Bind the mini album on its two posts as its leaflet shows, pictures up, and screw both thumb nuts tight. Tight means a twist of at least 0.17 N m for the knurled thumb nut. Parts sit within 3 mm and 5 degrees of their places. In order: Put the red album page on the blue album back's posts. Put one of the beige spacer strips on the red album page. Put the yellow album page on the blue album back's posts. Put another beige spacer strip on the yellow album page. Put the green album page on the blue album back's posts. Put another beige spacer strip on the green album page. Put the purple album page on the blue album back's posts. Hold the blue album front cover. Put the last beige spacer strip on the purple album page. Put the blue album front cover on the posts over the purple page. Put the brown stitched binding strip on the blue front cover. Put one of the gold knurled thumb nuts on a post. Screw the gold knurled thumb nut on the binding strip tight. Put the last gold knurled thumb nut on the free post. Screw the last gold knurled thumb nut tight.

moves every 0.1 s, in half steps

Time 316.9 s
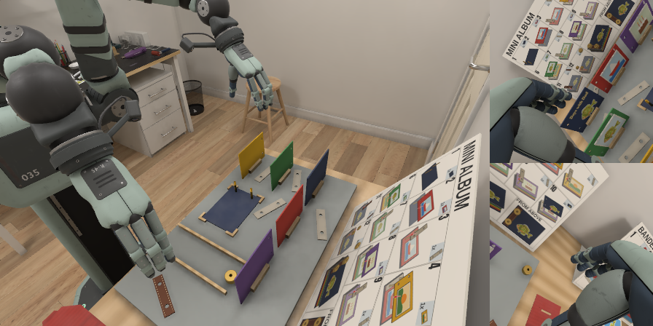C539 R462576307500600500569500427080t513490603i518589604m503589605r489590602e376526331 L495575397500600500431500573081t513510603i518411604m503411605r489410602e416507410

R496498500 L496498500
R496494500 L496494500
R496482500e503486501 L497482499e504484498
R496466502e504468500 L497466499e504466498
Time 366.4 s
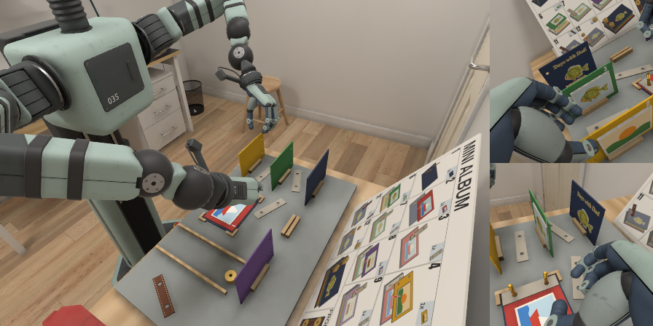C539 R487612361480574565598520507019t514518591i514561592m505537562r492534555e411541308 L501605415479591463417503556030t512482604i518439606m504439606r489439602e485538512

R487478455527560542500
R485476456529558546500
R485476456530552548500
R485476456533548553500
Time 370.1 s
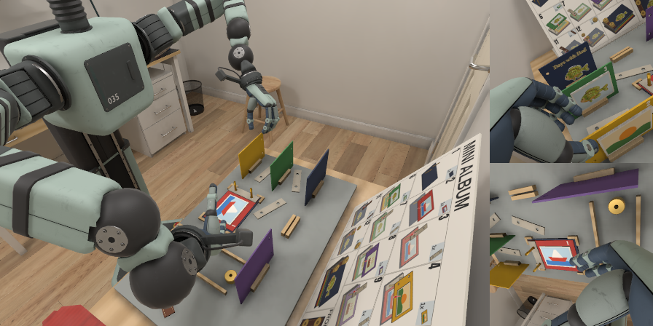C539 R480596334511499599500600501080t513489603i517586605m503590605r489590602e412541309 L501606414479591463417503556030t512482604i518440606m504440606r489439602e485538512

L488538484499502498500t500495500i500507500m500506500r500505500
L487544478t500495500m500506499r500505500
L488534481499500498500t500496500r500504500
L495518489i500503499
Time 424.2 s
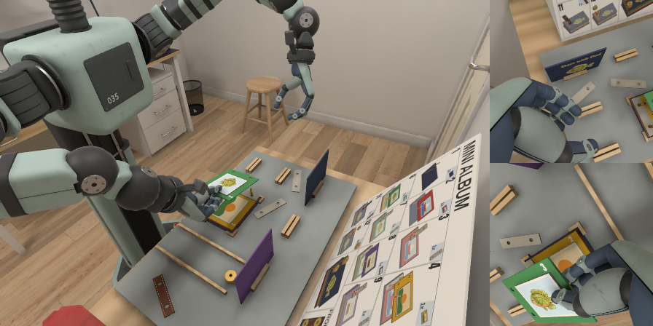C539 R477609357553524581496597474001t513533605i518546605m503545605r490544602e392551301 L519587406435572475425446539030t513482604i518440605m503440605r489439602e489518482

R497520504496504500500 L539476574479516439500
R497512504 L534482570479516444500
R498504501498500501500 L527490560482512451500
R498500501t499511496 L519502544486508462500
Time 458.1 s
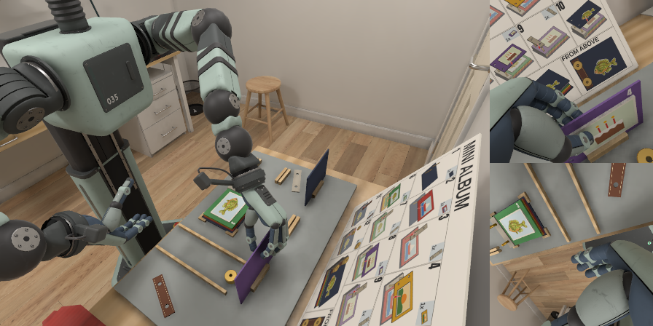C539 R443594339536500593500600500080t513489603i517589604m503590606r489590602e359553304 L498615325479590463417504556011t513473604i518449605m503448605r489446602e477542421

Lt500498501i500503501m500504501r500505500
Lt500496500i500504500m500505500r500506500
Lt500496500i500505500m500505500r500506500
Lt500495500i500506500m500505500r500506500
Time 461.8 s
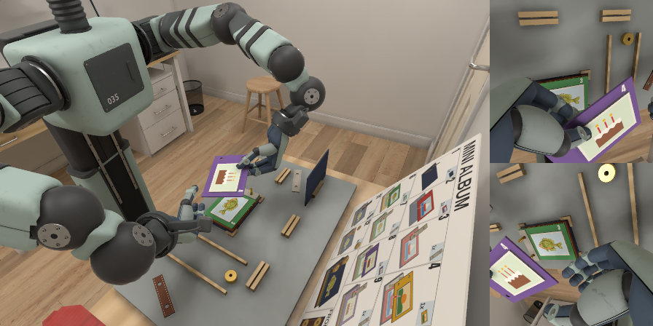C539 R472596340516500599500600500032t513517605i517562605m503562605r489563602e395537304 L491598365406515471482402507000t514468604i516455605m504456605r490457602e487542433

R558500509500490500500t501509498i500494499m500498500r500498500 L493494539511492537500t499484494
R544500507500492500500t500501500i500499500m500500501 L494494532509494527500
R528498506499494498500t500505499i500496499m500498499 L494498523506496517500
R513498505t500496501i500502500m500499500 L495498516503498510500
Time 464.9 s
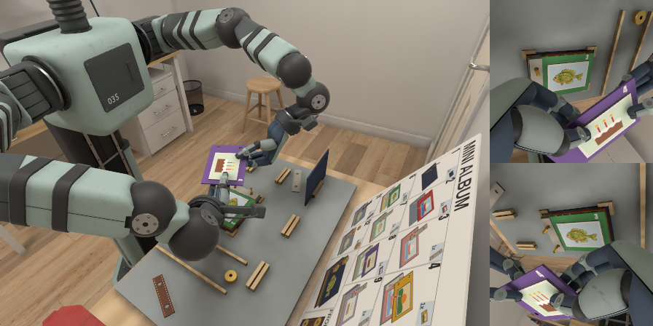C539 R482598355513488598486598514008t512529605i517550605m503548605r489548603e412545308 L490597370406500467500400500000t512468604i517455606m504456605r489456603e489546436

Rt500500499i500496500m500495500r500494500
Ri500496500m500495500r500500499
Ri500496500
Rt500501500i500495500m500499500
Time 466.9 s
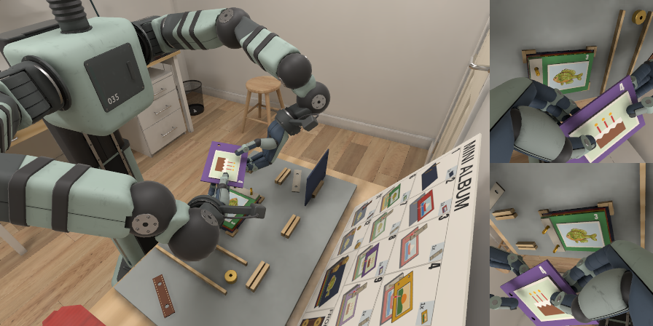C539 R482598355513488598486598514001t513530604i517544605m504543605r490543601e412545308 L490596370406500467500400500021t512477605i518444606m503444606r490444602e489546435

L503498505t500504500i500497500m500496500r500496500
L509498509t500505500i500496500m500495500r500495500
R497498504498502501500 L520496513498502496500
R495500504496504500500 L531496518496504488500
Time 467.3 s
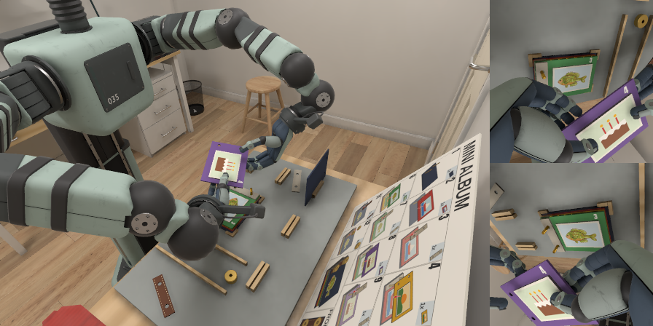C539 R482598355514489598486598513001t513530604i517544605m504543605r490543601e412545308 L494596372405501468498400501029t512482605i518440606m503440606r490439602e489546435

R492502506491508495500 L544496521492506479500
R490506507486514494500 L555498522489508468500
R487510509479522493500t499510497i500496498r499501500 L561498524484510454500
R483512511471528492500 L562496525481512447500
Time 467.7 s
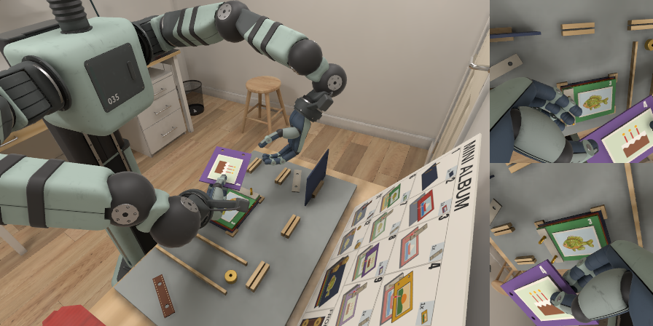C539 R481601356526500597491600502001t513530604i517544605m504543605r490544601e405544305 L506597376407524473472405511030t512482605i518440606m503439606r490439602e489542436

R479514512468530489500e447498484 L560494526478514442500
R479518512466532490500e454502487 L560494526479516439500
R481524512469530491500 L558494527479516439500
R485526510472526494500 L555496526479516439500
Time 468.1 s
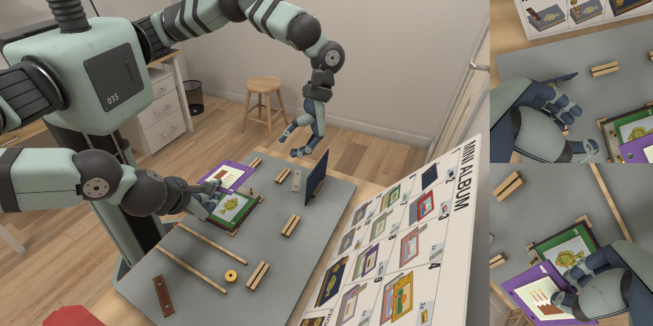C539 R477606358547519586496598481001t513530604i517544605m504543605r489544601e394543303 L520597381422557477438428530030t512482605i518440606m503439606r490439602e492533447

R490528507479518495500 L555496526479516439500
R494528505485512496500 L556496528479514439500
R495524503 L557496530479514439500
R496516502496502500500 L557498530479514439500
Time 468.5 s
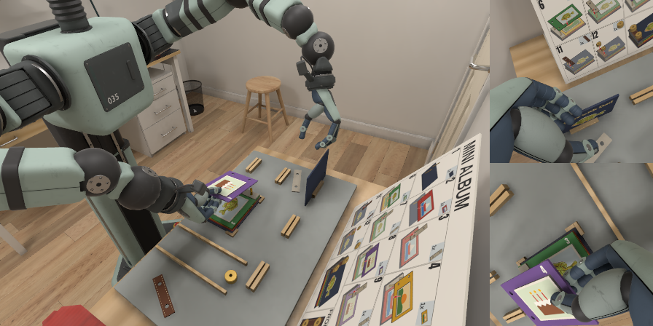C539 R476611358554525581496596472001t513530604i517544605m504543605r489544601e394544302 L533597386450582473419466547030t512482605i518440606m503439606r490439602e493528463

R498508501 L547506524481514447500
L537514515482512455500
L524518508488508466500
L513520505491504478500
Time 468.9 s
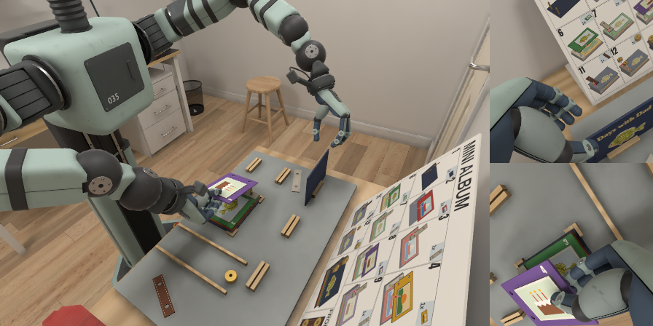C539 R476612358554526580496596472001t513530604i517544605m504543605r489544601e394544302 L541600388474590466417497556030t512482605i518440606m503439606r490439602e495530473

L502516499495502489500
L496512497
L496504497
hold
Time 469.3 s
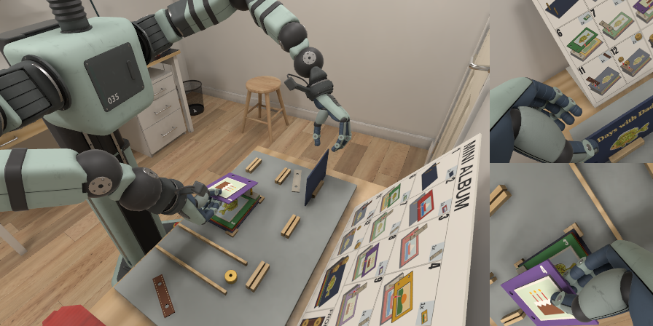C539 R476612358554526580496596472001t513530604i517544605m504543605r489544601e394544302 L541603387476591465417500556030t512482605i518440606m503439606r490439602e495532473

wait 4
L498498501
hold
hold
R500506500501502502500
R504512500503502505500
R504516500503502505500 L498500501
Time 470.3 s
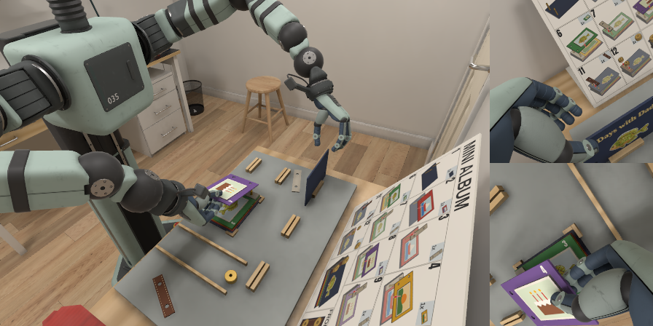C539 R477614358554526580494596473001t513530604i517544605m504543605r489544601e395545302 L541603387476591465417500556030t512482605i518440606m503439606r490439602e495532473

R504514500502502504500
R500512500
R497510499
R496506500
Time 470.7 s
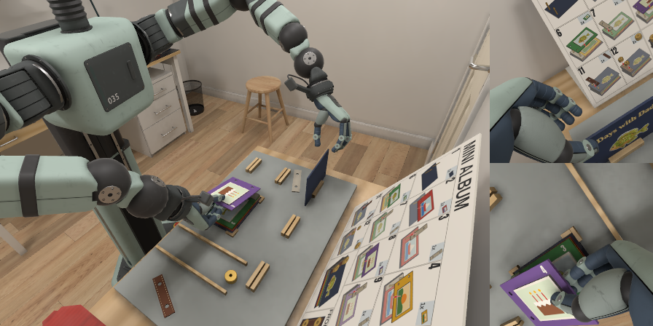C539 R478617357554526580492596473001t513530604i517544605m504543605r489544601e397546303 L541603387476591465417500556030t512482605i518440606m503439606r490439602e495532473

R495502498t499509497i500496499m500495497
R495502498
R495502498
R496502497
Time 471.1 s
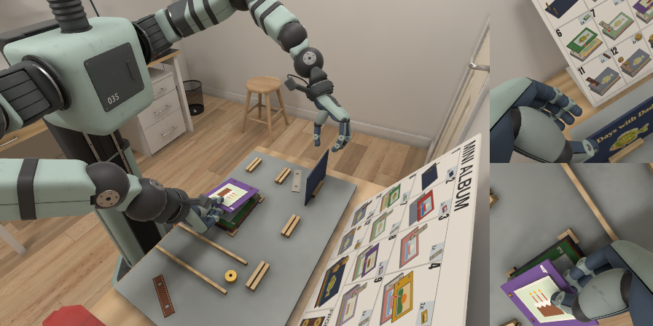C539 R477617357554526580492596473001t513530604i517544605m503543605r489544601e396546302 L541603387476591465417500556030t512482605i518440606m503439606r490439602e495532473

R497502499
R499506498
R500506500
R499504503
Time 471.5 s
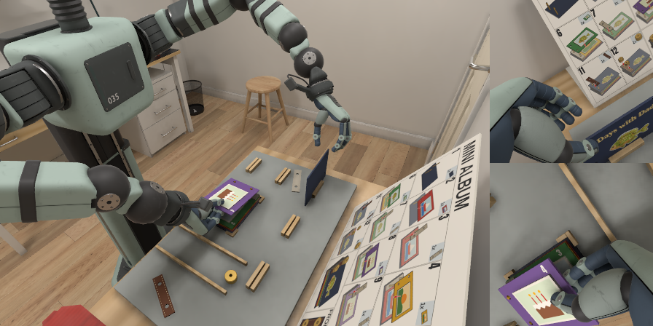C539 R477619356554526580492596474001t513530604i517544605m503543605r489544601e396547302 L541603387476591465417500556030t512482605i518440606m503439606r490439602e495532473

hold
hold
R498498501
hold
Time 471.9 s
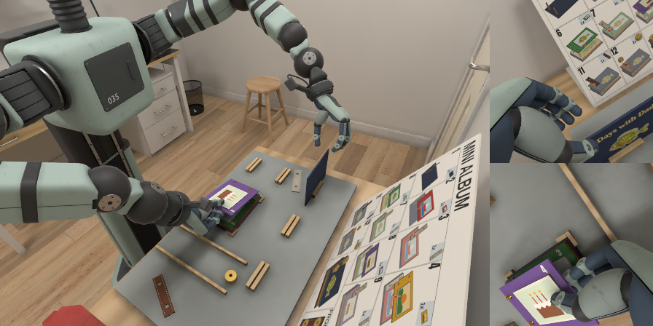C539 R477619356554526580492596474001t513530604i517544605m503543605r489544601e396547302 L541603387476591465417500556030t512482605i518440606m503439606r490439602e495532473

R499500503496500500500
R500502504494502501500t499507498i500497499m500496499
R498502505491502500500t500502499i500499499m500499499
R498502505489502501500t500499500i500501500m500501500
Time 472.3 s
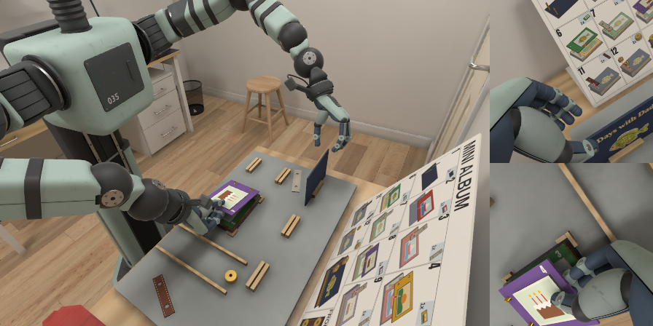C539 R477620357555530578492595470001t513530604i517545605m503543606r489544601e398546303 L541603387476591465417500556030t512482605i518440606m503439606r490439602e495532473

R497502504r500501500
Rt500499500i500501500m500501500r500502500
Rt500499500i500501500m500501500r500502500
Rt500497500i500503500m500503500r500504500
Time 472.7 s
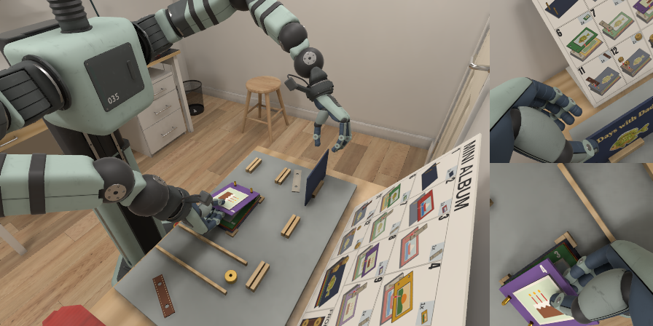C539 R477620357555532577491594467005t513528604i517546605m503545605r489546601e399546303 L541603387476591465417500556030t512482605i518440606m503439606r490439602e495532473

Rt500497500i500503500
Rt500499500
Rt500501500
hold
hold
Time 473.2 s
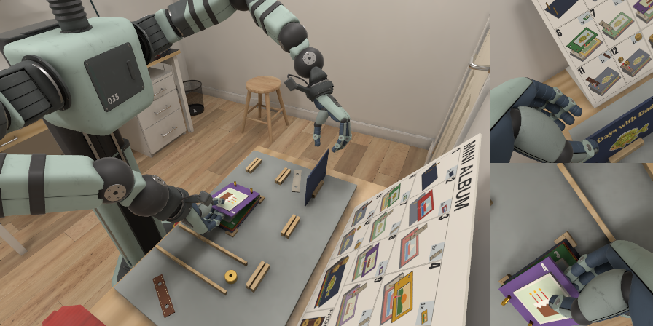C539 R477620357555532577491594467008t513527604i517549605m503548606r489549601e399546303 L541603387476591465417500556030t512482605i518440606m503439606r490439602e495532473

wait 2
R498498501497502504500
R498498501495502509500
R496498500492502515500
R494500496489502519500
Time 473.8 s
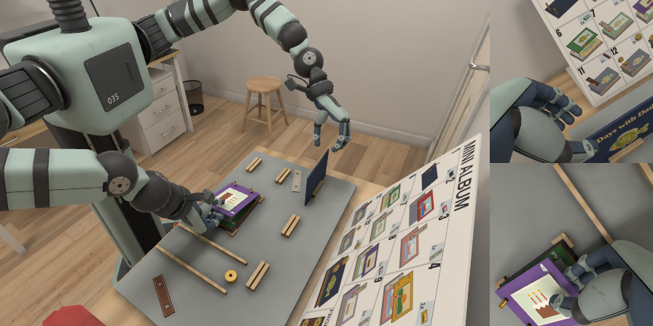C539 R477620357554538575485592464008t513527604i517549605m503548606r489549601e401543304 L541603387476591465417500556030t512482605i518440606m503439606r490439602e495532473

R491502495483502524500
R491502495479502526500
R493502495477502525500
R494500492477500520500
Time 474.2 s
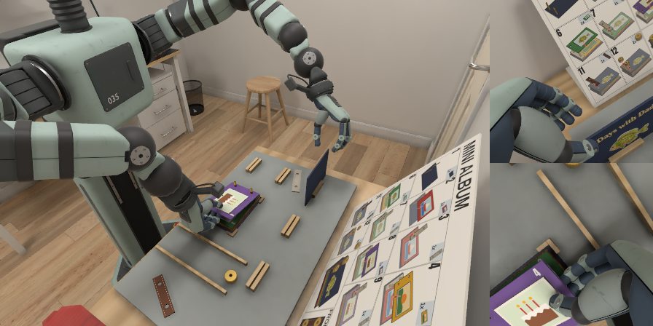C539 R475622355546557568469582453008t513527604i517549605m503548606r489549601e410537309 L541603387476591465417500556030t512482605i518440606m503439606r490439602e495532473

R493494486481498516500
R492488479489496510500
R496478473504490503500t500497500i500506500m500507500r500505501
R501466466520482495500t500493500i500509500m500511500r500509501
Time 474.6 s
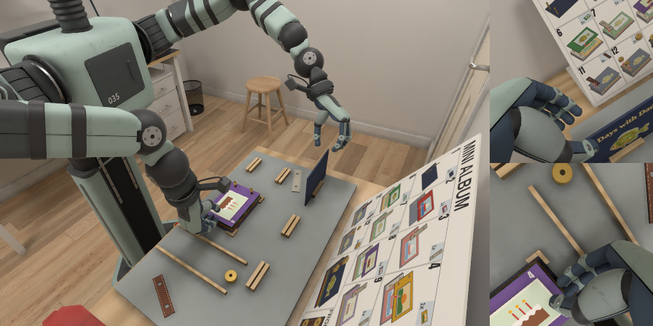C539 R474620351539565565464576446010t513527604i517550605m503549606r489550601e412533311 L541603387476591465417500556030t512482605i518440606m503439606r490439602e495532473

R509452460537474489500t500491500i500510500m500512500r500510501
R518444455548470483500r500507500
R522440454555466480500
R522440454556466479500
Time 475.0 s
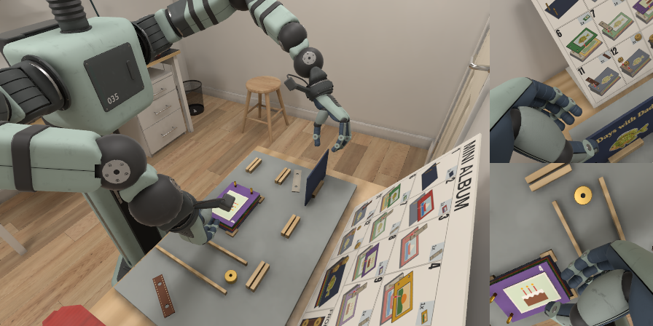C539 R477608342529536589483593467029t513519604i517560605m503561606r489560602e404535307 L541603387476591465417500556030t512482605i518440606m503439606r490439602e495532473

R521444461551470482500
R519454471541474484500
R513468480530482489500
R505480488521488492500
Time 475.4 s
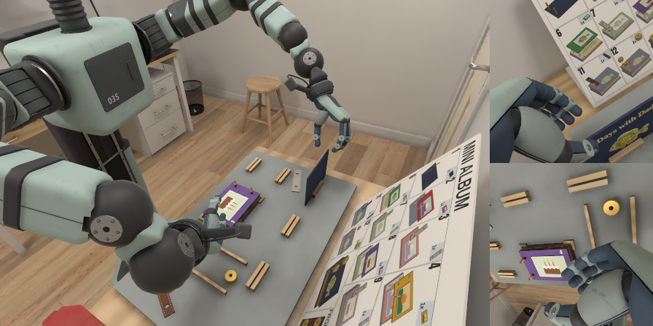C539 R481597335513505599498600496030t513518604i517560605m503561606r489561602e410538308 L541603387476591465417500556030t512482605i518440606m503439606r490439602e495532473

R500488496
R497494499504498498500
hold
R497500504
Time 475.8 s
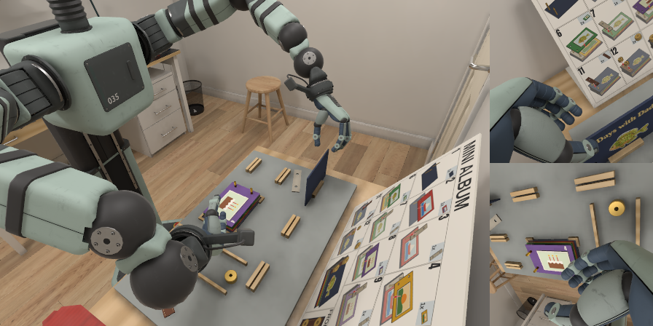C539 R481596334511500599500600500030t513518604i517560605m503561606r489561602e411539309 L541603387476591465417500556030t512482605i518440606m503439606r490439602e495532473

Lt500497500i500504500m500503500r500502500
L495506498t500494500i500507500m500506500r500505500
L493514495r500505500
L491526491t500497500i500502500m500502500r500506500
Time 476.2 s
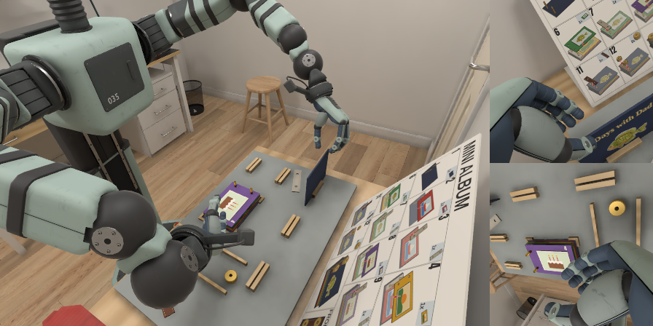C539 R481596334511500599500600500030t513518604i517560605m503561606r489561602e411539309 L541604386476591465417500556020t512477605i518445606m503444606r490443602e496533472

L490534489t501495499i500504499m500502499e508528485
L488538488t500499500i500501500r500501500e508530485
L488534490t500498499i500502499r500501500e506524486
L491522495t500493498i500504498m500503499e505516487
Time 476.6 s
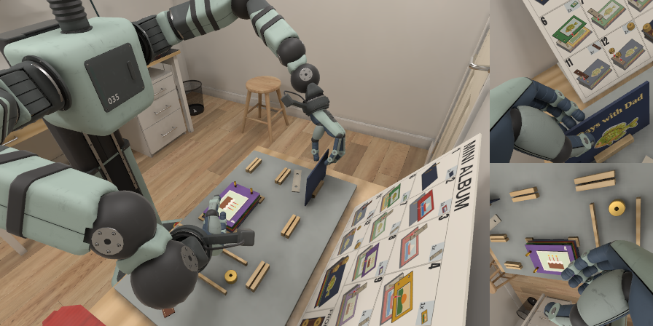C539 R481596334511500599500600500030t513518604i517560605m503561606r489561602e411539309 L539612384476591465417500556015t513475604i518448605m503446605r490446602e497537470

L495512498t500500501i500499500m500501500e502510490
Lt500502501e501506493
Lt500503501m500499501
R499498503
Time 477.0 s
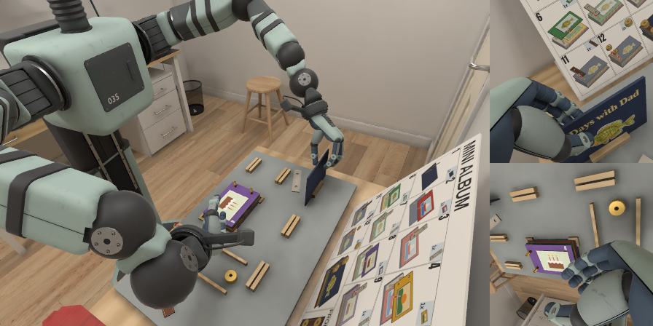C539 R481596334511500599500600500030t513518604i517560605m503561606r489561602e411539309 L538614383476591465417500556015t513474604i518447605m503447605r490447602e497538469

Lt500496500i500503500m500503500r500504500
Lt500495500i500505500m500505500r500506500
Lt500495500i500505500m500505500r500506500
Lt500495500i500505500m500505500r500506500
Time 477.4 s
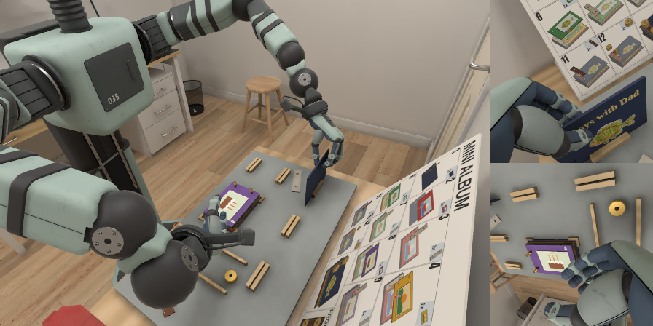C539 R481596334511500599500600500030t513518604i517560605m503561606r489561602e411539309 L538614383476591465417500556005t513469605i518452606m503452605r490453603e497538469

Lt500495500i500506500m500505500r500506500
Lt500495500i500506500m500505500
Lt500497499i500503499m500501500r500502499
Lt501490496i499504497m500501498r500503499
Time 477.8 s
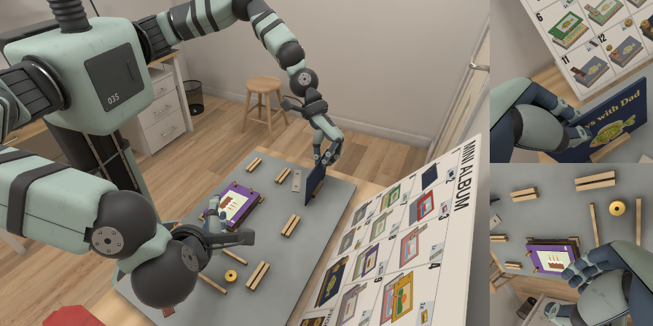C539 R481596334511500599500600500030t513518604i517560605m503561606r489561602e411539309 L538614383476591465417500556000t513468605i518456606m503455606r489456603e497538469

Lt502484493i499507496m500503498r500504498
Lt502482492i499508495m500503498
Li499509496m500504498r501504498
L498496501
L498492501
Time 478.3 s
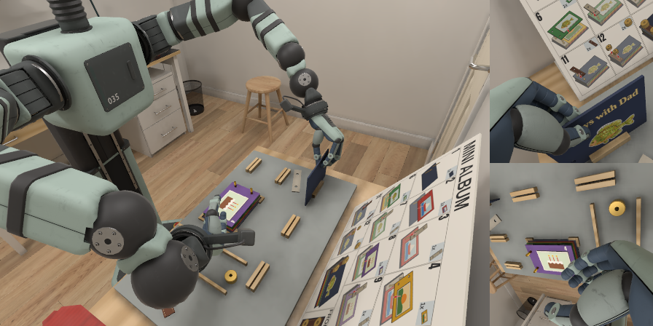C539 R481596334511500599500600500030t513518604i517560605m503561606r489561602e411539309 L538614383476591465418500557000t513466604i517455605m503455605r489456603e497538469

L498484501500498500500
L497476504
L495466509
L493456521
